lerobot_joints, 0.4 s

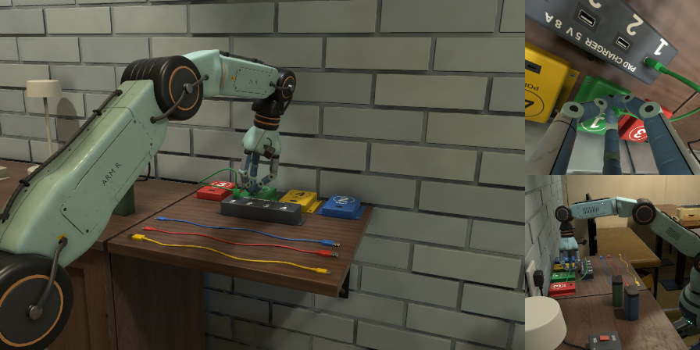R joints 20 33 51 16 86 -105, 603 -150 847, 2 19 -98, 11 97 20, 1, tips 0 -7 146, 8 3 147, -9 3 147. Torso joints 31. Base. Camera -418 -411 1159, 94 22 -26, 23 -97 1
{"j1.pos": 20.1, "j2.pos": 33.3, "j3.pos": 50.9, "j4.pos": 15.7, "j5.pos": 85.7, "j6.pos": -104.7, "grip.pos": 1, "thumb_x.pos": 0.0, "thumb_y.pos": -7.4, "thumb_z.pos": 145.9, "index_x.pos": 8.3, "index_y.pos": 3.4, "index_z.pos": 147.1, "middle_x.pos": -8.6, "middle_y.pos": 3.4, "middle_z.pos": 147.0, "t1.pos": 31.1, "forward.pos": 0.0, "left.pos": 0.0, "turn_left.pos": 0.0}

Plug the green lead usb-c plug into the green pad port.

{"j1.pos": 20.1, "j2.pos": 33.6, "j3.pos": 50.8, "j4.pos": 15.7, "j5.pos": 85.5, "j6.pos": -104.6, "grip.pos": 0, "thumb_x.pos": 0.0, "thumb_y.pos": -2.6, "thumb_z.pos": 142.9, "index_x.pos": -2.4, "index_y.pos": -1.2, "index_z.pos": 141.4, "middle_x.pos": 2.0, "middle_y.pos": -1.0, "middle_z.pos": 141.4, "t1.pos": 31.1, "forward.pos": 0.0, "left.pos": 0.0, "turn_left.pos": 0.0}
